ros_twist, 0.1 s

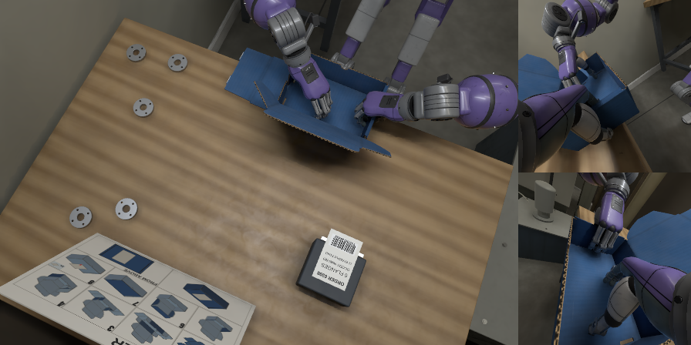R 457 -82 817, -3 4 -100, 43 90 2, 80, tips 15 -2 124, 21 92 126, 4 94 125, -13 94 122. L 436 75 823, 0 0 -100, -8 100 0, 11, tips 15 -34 124, 21 -60 126, 4 -60 125, -12 -59 122. Base. Camera 963 47 1792, -25 -15 -96, -49 87 -1

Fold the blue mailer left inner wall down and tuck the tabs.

right_twist: {linear: {x: 0.000, y: 0.000, z: 0.000}, angular: {x: 0.00, y: 0.00, z: 0.00}}
right_gripper: {position: 0.066}
right_thumb: {thumb_x: 0.000, thumb_y: 0.000, thumb_z: 0.000}
right_index: {index_x: 0.000, index_y: 0.000, index_z: 0.000}
right_middle: {middle_x: 0.000, middle_y: 0.000, middle_z: 0.000}
right_ring: {ring_x: 0.000, ring_y: 0.000, ring_z: 0.000}
left_twist: {linear: {x: 0.000, y: 0.000, z: 0.000}, angular: {x: 0.00, y: 0.00, z: 0.00}}
left_gripper: {position: 0.006}
left_thumb: {thumb_x: 0.000, thumb_y: -0.019, thumb_z: 0.000}
left_index: {index_x: 0.001, index_y: -0.038, index_z: -0.008}
left_middle: {middle_x: -0.010, middle_y: -0.032, middle_z: 0.003}
left_ring: {ring_x: -0.002, ring_y: -0.028, ring_z: -0.005}
cmd_vel: {linear: {x: 0.000, y: 0.000}, angular: {z: 0.00}}
